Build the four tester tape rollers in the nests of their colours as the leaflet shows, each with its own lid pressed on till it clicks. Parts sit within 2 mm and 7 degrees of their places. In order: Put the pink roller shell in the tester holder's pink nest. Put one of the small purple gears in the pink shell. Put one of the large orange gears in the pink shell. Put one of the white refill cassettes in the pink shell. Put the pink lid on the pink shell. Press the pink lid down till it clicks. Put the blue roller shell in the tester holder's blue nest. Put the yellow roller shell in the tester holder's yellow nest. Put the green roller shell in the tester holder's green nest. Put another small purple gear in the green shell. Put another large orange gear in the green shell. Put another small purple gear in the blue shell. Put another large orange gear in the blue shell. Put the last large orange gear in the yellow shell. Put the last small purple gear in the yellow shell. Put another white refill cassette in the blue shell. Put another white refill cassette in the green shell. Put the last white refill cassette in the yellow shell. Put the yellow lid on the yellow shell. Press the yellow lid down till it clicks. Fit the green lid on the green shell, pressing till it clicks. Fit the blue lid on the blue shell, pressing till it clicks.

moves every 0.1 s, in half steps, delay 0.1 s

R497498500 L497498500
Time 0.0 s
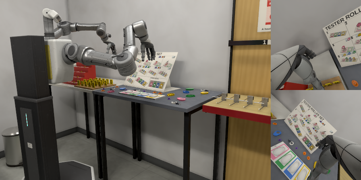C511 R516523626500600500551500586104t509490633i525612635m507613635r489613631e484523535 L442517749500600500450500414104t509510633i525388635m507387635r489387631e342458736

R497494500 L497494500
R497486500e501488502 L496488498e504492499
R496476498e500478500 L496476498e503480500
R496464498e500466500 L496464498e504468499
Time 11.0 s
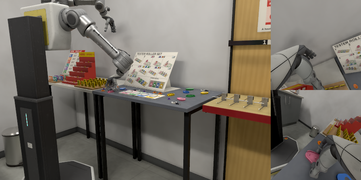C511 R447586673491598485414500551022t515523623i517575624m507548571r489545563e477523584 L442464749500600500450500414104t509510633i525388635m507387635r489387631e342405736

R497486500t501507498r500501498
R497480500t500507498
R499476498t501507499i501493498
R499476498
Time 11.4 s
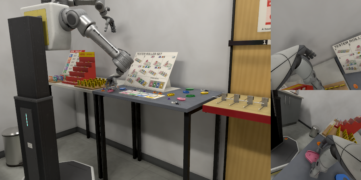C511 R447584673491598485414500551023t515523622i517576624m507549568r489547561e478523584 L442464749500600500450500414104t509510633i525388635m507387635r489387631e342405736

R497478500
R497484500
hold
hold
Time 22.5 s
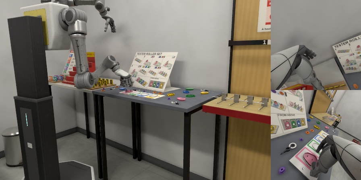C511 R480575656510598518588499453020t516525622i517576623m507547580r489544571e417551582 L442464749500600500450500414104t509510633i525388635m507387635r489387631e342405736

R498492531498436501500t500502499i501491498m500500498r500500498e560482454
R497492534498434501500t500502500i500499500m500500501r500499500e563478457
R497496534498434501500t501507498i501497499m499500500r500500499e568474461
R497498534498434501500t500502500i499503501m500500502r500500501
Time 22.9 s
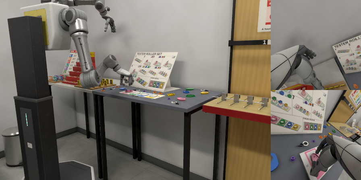C511 R479574663501598518600499496015t516527622i518569622m507547579r489543570e429548572 L442464749500600500450500414104t509510633i525388635m507387635r489387631e342405736

R496498532497434500500
R497498534497434500500
R497500534500434500500e585456478
R496502535500434500500
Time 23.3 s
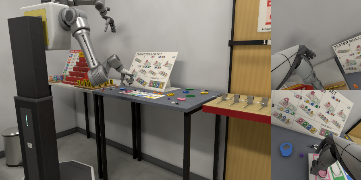C511 R479575670494599514591500541014t516529622i518572623m507547581r489543571e443541566 L442464749500600500450500414104t509510633i525388635m507387635r489387631e342405736

R496504532499434498500
R496504532499436498500
R498508528500446500500
R498514524500458500500
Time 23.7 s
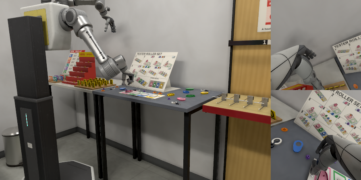C511 R478576676490599508563500577014t516529622i518572623m507547581r489543571e460532564 L442464749500600500450500414104t509510633i525388635m507387635r489387631e342405736

R498518514502474499500
R497518507503486500500
R497514502
R497508500500498500500
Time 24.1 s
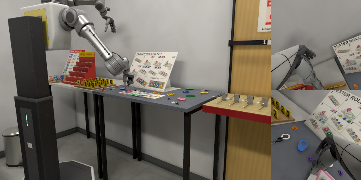C511 R478580680489599505545500589014t516529622i518572623m507547581r489543571e467527566 L442464749500600500450500414104t509510633i525388635m507387635r489387631e342405736

R497504500
hold
hold
hold
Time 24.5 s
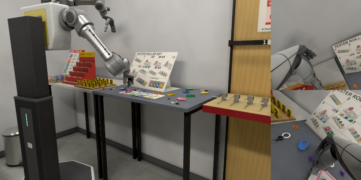C511 R478582680489599505544500590014t516529622i518572623m507547581r489543571e467527566 L442464749500600500450500414104t509510633i525388635m507387635r489387631e342405736

hold
R493506500
R490514503
R486520505
R486520505
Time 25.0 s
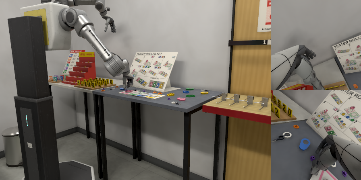C511 R477584680489599505544500590014t516529622i518572623m507547581r489543571e466528566 L442464749500600500450500414104t509510633i525388635m507387635r489387631e342405736

R488518504
R494514502
R499510498
R499504498
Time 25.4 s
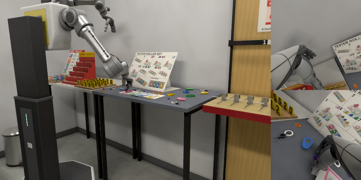C511 R476588681489599505545500590014t516529622i518572623m507547581r489543571e464530568 L442464749500600500450500414104t509510633i525388635m507387635r489387631e342405736

hold
R497500500
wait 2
Rt500503500i500497500
Rt501504501i501496501
Rt501504500
Rt501505500i501496500
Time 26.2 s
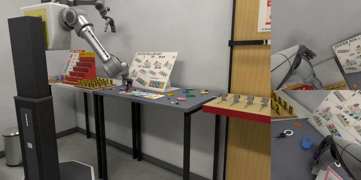C511 R476588681489599505545500590011t517531622i518570623m507547581r489543571e463531568 L442464749500600500450500414104t509510633i525388635m507387635r489387631e342405736

Rt501505500i500495500
Rt501505500
Rt501505500i500496500
Rt500502500i500498500
